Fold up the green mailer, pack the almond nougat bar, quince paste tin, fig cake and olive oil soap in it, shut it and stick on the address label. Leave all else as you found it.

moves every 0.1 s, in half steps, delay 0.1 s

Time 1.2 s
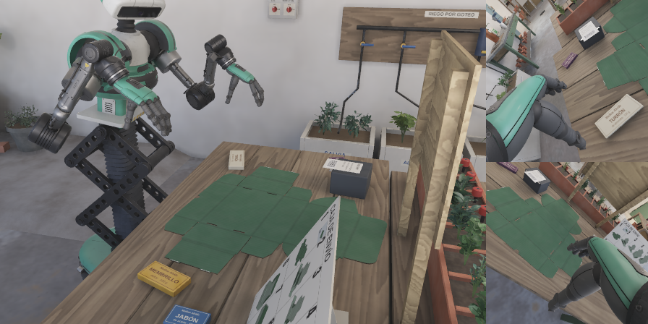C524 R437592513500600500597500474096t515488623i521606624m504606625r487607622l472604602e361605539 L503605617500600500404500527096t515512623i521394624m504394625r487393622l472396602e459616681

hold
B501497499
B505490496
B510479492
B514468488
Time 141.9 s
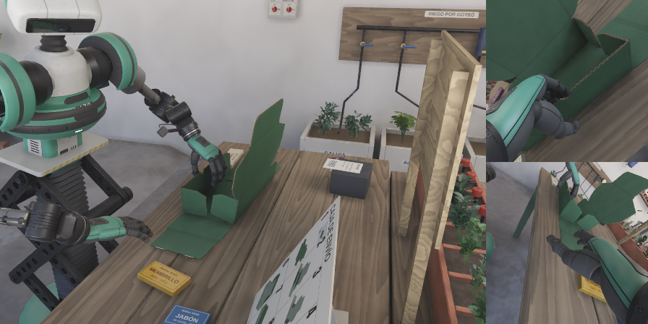C524 R426647451516597519563476574040t574585586i526638603m504641613r484634609l464609598e325593433 L472646545500600500415500553046t515484625i521422626m504422626r487421622l473420609e428616639

Rt491504500m500506494r499505494l498506494
Rt494503500r499505494 Lt500497500i500504500m500503500r500503500l500502500
Rm500503497 Lt500495500i500506500m500505500r500505500l500504500
Rt498501500 Li500506500m500505500r500505500l500504500
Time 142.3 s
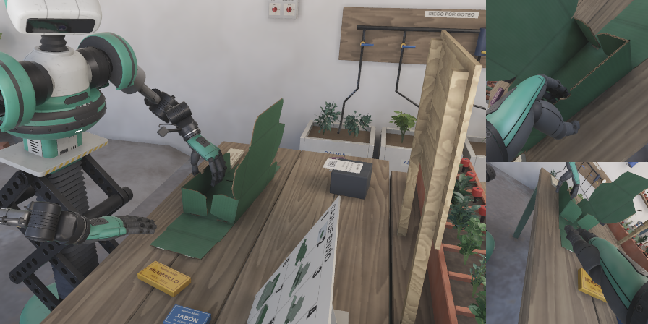C524 R426647451516597518563476574030t557603575i527643597m504652603r482643599l460623585e325593433 L472646545500600500415500553045t515483625i521423626m504423626r487422622l473420609e428616639

Rt500500499 Lt500496500i500506500m500505500r500505500l500504500
Rt501500499 Lt500496500i500507500m500505500r500506500l500504500
Rt500500499 Lt500496500i500507500m500506500r500506500l500504500
Lt499495500i500507500m500506500r500506500l500504500
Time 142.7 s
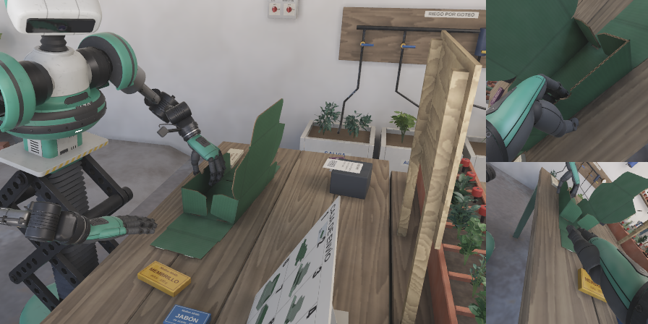C524 R426647451516597518563476574030t556604574i527644597m504654601r482645597l460623585e325593433 L472646545500600500415500553032t516478625i521432626m504430626r487429622l472426609e428616639

Lt499495500i500507500m500506500r500506500l500505500
Lt500495500i500507500m500506500r500506500l500505500
Lt500495500i500507500m500506500r500506500l500505500
Lt500495500i500507500m500506500r500506500l500505500
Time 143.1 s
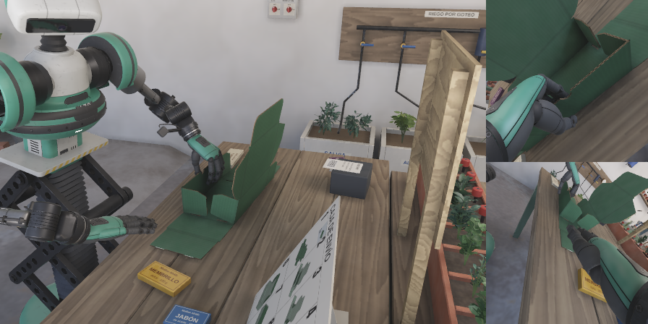C524 R426647451516597518563476574030t555604574i527644597m504654601r482645597l460623585e325593433 L472646545500600500415500553018t515472625i521441626m504437626r487437622l472432609e428616639

Lt500495500i500502499m500506500r500506500l500506500
Lt500495500m500506500r500506500l500506500
Lt500495499m500506499r500506500l500506500
Lt500494500l500506500
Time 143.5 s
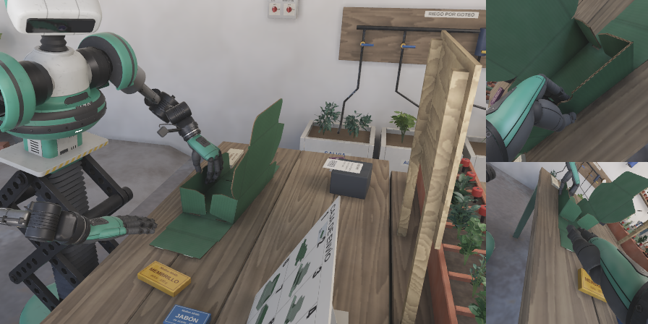C524 R426647451516597518563476574030t555604574i527644597m504654601r482645597l460623585e325593433 L472646545500600500415500553006t515466625i521445625m504445626r487445622l472439609e428616639

Lt500495500m500503500l500506500
Lt500499500m500501500r500503499l500506500
Lt501487495i500507498m500504498l501505500
Lt503475487i499514494m501508495r500502500
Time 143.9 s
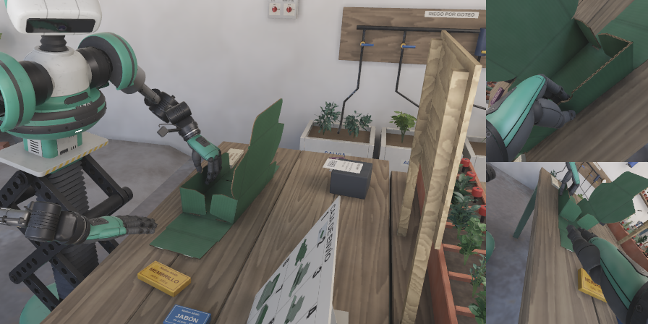C524 R426647451516597518563476574030t555604574i527644597m504654601r482645597l460623585e325593433 L472646545500600500415500553001t515462625i521444625m504448626r487449622l472446610e428616639

Lt504467482i499517492m501510494r501505498
Lt504469483m501510494r501506497
R499502501 L500498500t504469483i498517492m500511494l500501500
R499520501501500499500 L503490497503500506500
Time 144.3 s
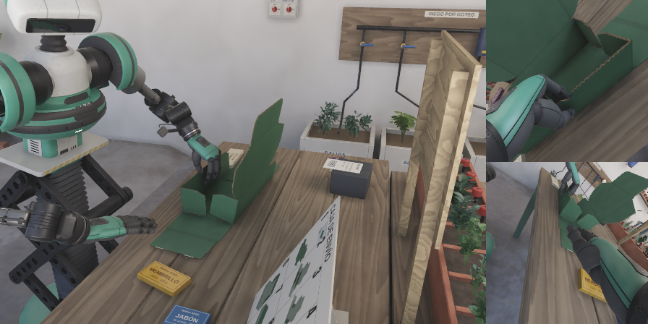C524 R426647451516597518563476574030t555604574i527644597m504654601r482645597l460623585e325593433 L472646545500600500415500553000t517460623i524447625m505449625r487451621l473449610e428616639

R499538501504500496500 L507480496505500511500m501510495
R500548500506500494500 L513476496507500516500
R501548501506500494500 L513476496508500517500
R501548501504500496500 L513476496508498517500
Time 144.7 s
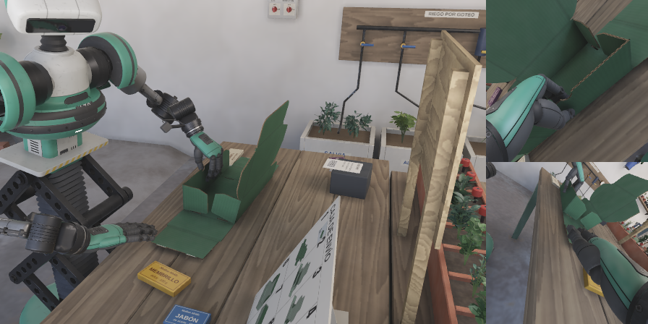C524 R426652452518596520563473573030t555604574i527644597m504654601r482645597l460623585e325598436 L473644545495600502415494553000t516459623i521447625m504449625r487451621l473450610e432616635

R501548501504500496500 L511476495508498514500
R503548503504500496500 L511478495508500514500
R503546503504500496500 L509480494505500514500
R501530501503500497500m500499502 L506486497504500510500t502469484m499511494
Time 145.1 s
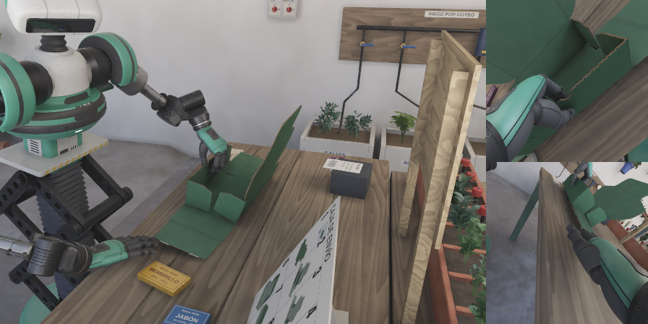C524 R427664452521595525562467572030t555604574i527644597m504655600r482645597l460623585e326605439 L475639544482598509417480552000t517459623i521447625m505449625r487451621l473450610e438616628

Rm500498503 L503492500
R500502500
Rm500498502
L500500500
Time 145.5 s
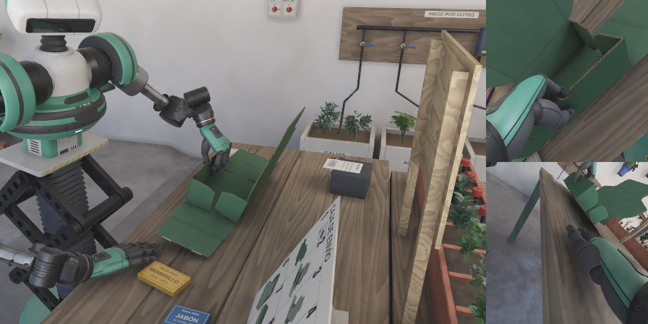C524 R427668452523594526561465571030t555604574i527644597m504654602r482645597l460623585e327608441 L476637543477597510418475552000t516459623i521447625m502450625r487452621l473450610e440616626

hold
R510498504
R525500512500498500500e521508499
R535500516501496499500
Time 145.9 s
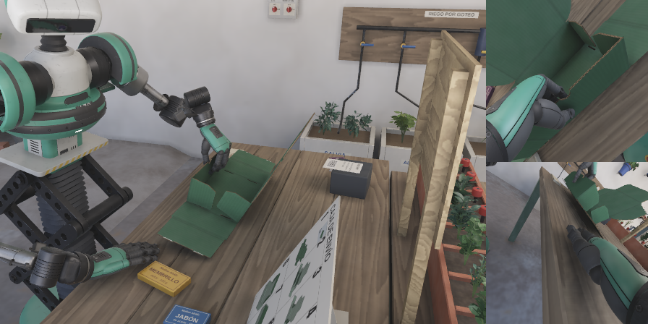C524 R427668452522594526561466571029t555604574i527644597m504653602r482645597l460623585e328608441 L476637543477597510418475552000t516459623i521447625m502450625r487452621l473450610e440616626

R538500519501496499500
R538500519
R536500518501496499500
R536500518501496499500 Lt501469484i498518492m503511494r501503499
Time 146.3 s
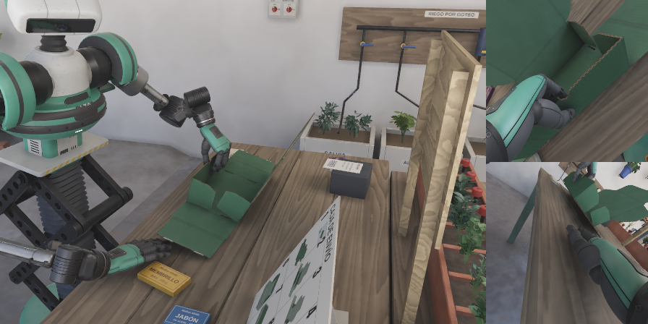C524 R436668456522594527559465573030t555604574i527644597m504653602r482645597l460623585e335612442 L476637543477597510418475552000t516459623i521447625m502450625r487452621l473450610e440616626

R536498518
R528492515501498499500 L500508500499502493500
R514486509 L497520500495504486500t500468483i495518490r501503499
R503482503503500497500 L493528501492504480500
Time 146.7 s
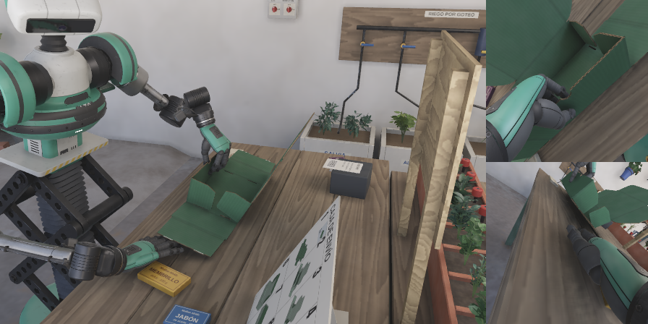C524 R442668459522593528558464574030t555604574i527644597m504653602r482645597l460623585e342615443 L476637543478597510418476552000t517460624i525447625m502451624r488453621l473450610e440616626

R501478501 L490530501492504477500
R503478500503500497500 L490532504492504477500
R503478500 L489534505490502479500
R503484500 L490526504493500484500
